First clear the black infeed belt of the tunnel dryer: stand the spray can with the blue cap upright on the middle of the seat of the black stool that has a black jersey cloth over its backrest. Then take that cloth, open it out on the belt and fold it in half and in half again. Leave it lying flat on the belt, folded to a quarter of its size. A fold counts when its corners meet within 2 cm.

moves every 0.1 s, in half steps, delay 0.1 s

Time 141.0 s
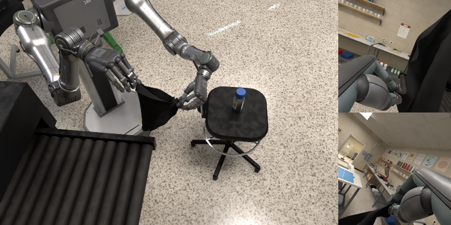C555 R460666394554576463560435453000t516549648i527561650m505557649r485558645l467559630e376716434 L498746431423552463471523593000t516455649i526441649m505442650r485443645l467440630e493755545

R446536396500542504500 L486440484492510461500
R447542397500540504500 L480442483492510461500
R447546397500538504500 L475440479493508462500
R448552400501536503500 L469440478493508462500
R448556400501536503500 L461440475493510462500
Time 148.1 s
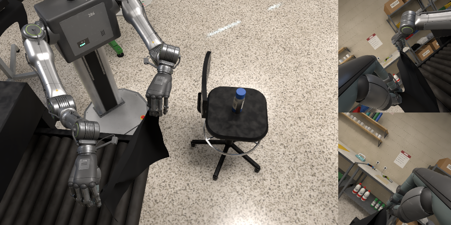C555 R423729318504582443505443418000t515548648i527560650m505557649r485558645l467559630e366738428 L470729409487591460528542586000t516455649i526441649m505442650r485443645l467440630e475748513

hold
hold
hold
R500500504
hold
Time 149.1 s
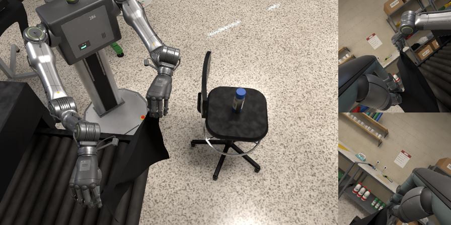C555 R423731318504582443505443418000t515548648i527560650m505557649r485558645l467559630e366740428 L470731409487591460528542586000t516455649i526441649m505442650r485443645l467440630e476750513

R504502517502504501500 L506502516499504502500
R507508530502508504500 L512506529500510504500
R504518550502514504500 L519514548499514509500
R494528561503518507500 L516522560500518512500
R474546559502522508500 L493540562499520513500
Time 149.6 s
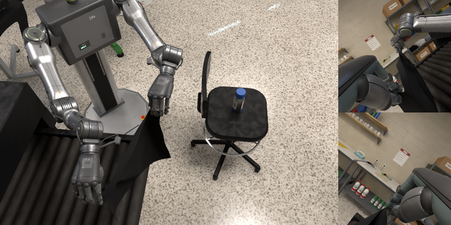C555 R424732322501583444503444418000t515548648i527560650m505557649r485558645l467559630e368742430 L472732413483590460531543585000t516455649i526441649m505442650r485443645l467440630e479752515

R449562550503524509500 L467554555497524515500
R431574544503526509500 L443570549499526516500
R424578541505528510500 L430576543498528518500
R424578541505528510500 L426578541500530519500
R428578542505530510500 L428580542500532519500
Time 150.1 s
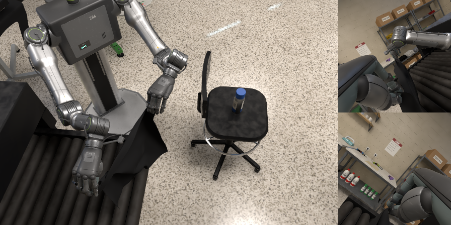C555 R413746333486583446492445417000t515548648i527560650m505557649r485558645l467559630e366758435 L464744424467587463540549578000t516455649i526441649m505442650r485443645l467440630e479766523

R429578540504530512500 L430580543499534521500
R429578540506530513500 L430580543499534521500
R430578538506532513500 L429580540499534521500
R430578538507532512500 L430580538499534521500
R431580537507532512500 L430580538500534522500
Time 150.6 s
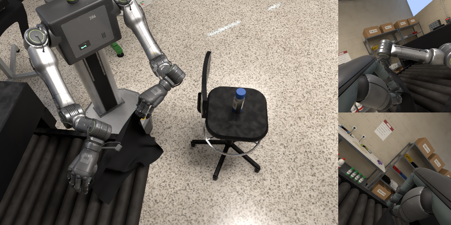C555 R397763342469583454478447418000t515548648i527560650m505557649r485558645l467559630e362772441 L448761433447580472550556566000t516454649i526441649m505442650r485443645l467440630e470781528

R434580536506532513500 L433580538500536522500
R435580534506532513500 L433580538500536522500
R438578534506532513500 L434580536500536522500
R439578532507532512500 L434582536500536522500
R439576532509530513500 L435580534500536522500
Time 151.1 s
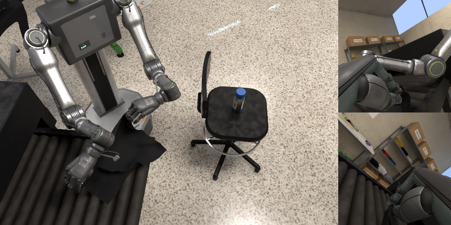C555 R382781350453582467464448423000t515548648i526560649m505557649r485558645l467559630e359781446 L432779441430570488555565552000t516454649i526441649m505442650r485443645l467440630e459790531

R437574531507530512500 L435578534500536522500
R437570531507528512500 L435574534499536521500
R438562529507528512500 L438566534500534519500
R440552530507526512500 L441560533501532517500
R441544529506524509500 L441550533502530516500
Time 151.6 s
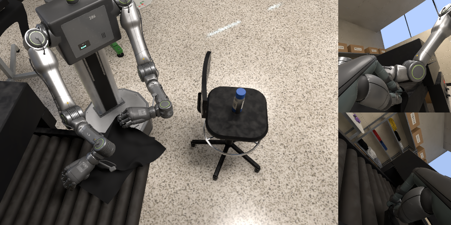C555 R370796357442579481453449428000t514548648i526559649m505557649r485558645l467559630e356787449 L419794448419559505556573539000t516454649i526441649m505442650r485443645l467440630e449793529

R444538528506522509500 L443544533500528514500
R452528524505518508500 L451534528501524513500
R462520518504516505500 L464526522501520510500
R476510511502510504500 L480514516
L491506511499508502500
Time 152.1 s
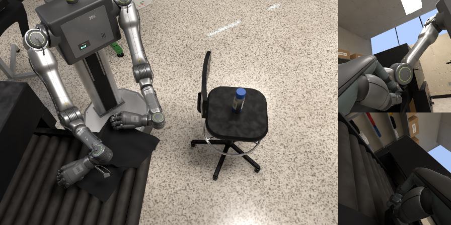C555 R357806363435576495445449434000t514548648i526559649m505557649r485558645l467559630e352790450 L406805454415548523553580528000t516454649i526441649m505442650r485443645l467440630e443790524

R496498502
hold
hold
hold
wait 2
R509480497499496497500 L508484505502494497500
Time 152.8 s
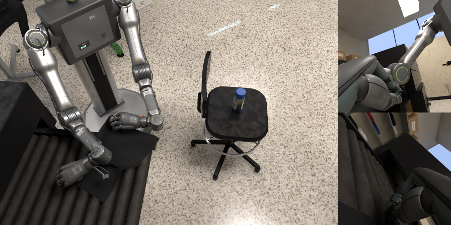C555 R356807364434575497444449435000t514548648i526559649m505557649r485558645l467559630e351790450 L405806455416548525553580527000t516454649i525441649m505442650r485443645l467440630e443788523

R523462494499490497500 L519468503503488495500
R541436491500482496500 L534446498504480491500
R555416488502478494500 L544430495505474489500
R562404485503474492500 L549420494506470487500
R565400485501470491500 L551418495509466487500
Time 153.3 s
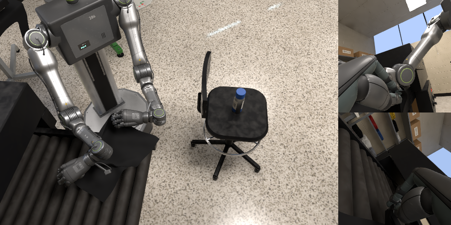C555 R362798362437577492449451430000t514548648i526559649m505557649r485558645l467559630e353788449 L410798453416551517554577534000t516454649i526441649m505442650r485443645l467440630e444793528

R566402483501466491500 L549416494510464485500
R566402483502464489500 L549416494508460484500
R566402483502464489500 L550416492508460484500
R566404483502464489500 L549416491508460484500
R568406479502462489500 L549418491508460484500
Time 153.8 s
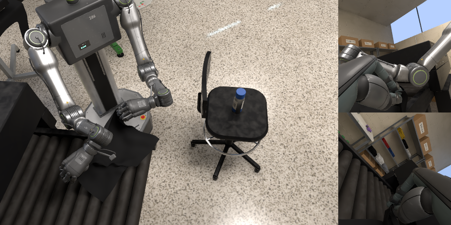C555 R377778358446582479464456418000t514548648i526559649m505557649r485558645l467559630e358781445 L421781450421561498551567554000t516454649i526441649m505442650r485443645l467440630e450797534

R569408478503460488500 L546418491508460484500
R569410478503460488500 L546418491508460484500
R570410476501460487500 L544418490508460484500
R571412474501460487500 L545420489508460484500
R571414474501460487500 L545420489506460483500
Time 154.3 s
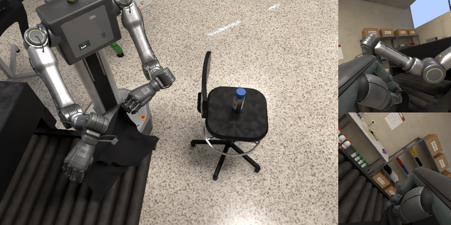C555 R392760352460586468486460409000t514548648i526558649m505557649r485558645l467559630e362770439 L432765447433571481540557572000t517454649i526440649m505442650r485443645l467440630e458795535

R572414473503460488500 L545420489506460483500
R572416473503460488500 L543422489506460483500
R572418473501460487500 L543422489508460484500
R571424474501460487500 L543424489509460482500
R571434474501460487500 L543426489509460482500i498509497
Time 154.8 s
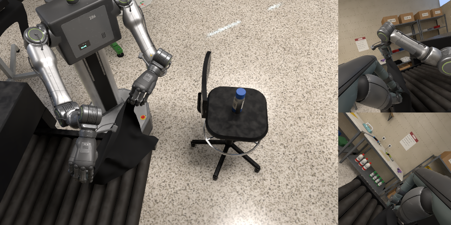C555 R409743345478590462510463408000t514548648i526558649m505557649r485558645l467559630e364756433 L442749443450580468523548584000t517454649i526440649m505442650r485443645l467440630e465786530

R571446474501460487500 L541432488507460481500
R569458473501462487500 L539440487507460481500
R571468474501462487500 L537450486509460482500
R570478476501464487500 L536458488509460482500
R572484477501466487500 L535468489509462482500
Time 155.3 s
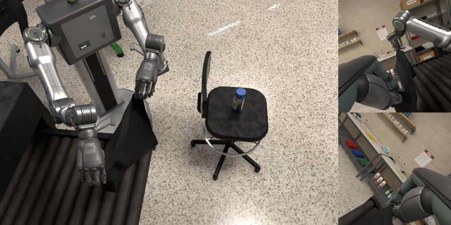C555 R424733339495592460530464412000t514548648i526558649m505557649r485558645l467559630e365742429 L451737440470587462504541591000t517453649i525439650m505442650r485443645l467440630e468774521

R572490477503466488500 L535476489506464483500
R572494477502468489500 L535486489506466483500
R571498479500472488500 L535492489507468485500
R570498481499476490500 L534496491506472487500
R560498484499480490500 L529496492505476489500
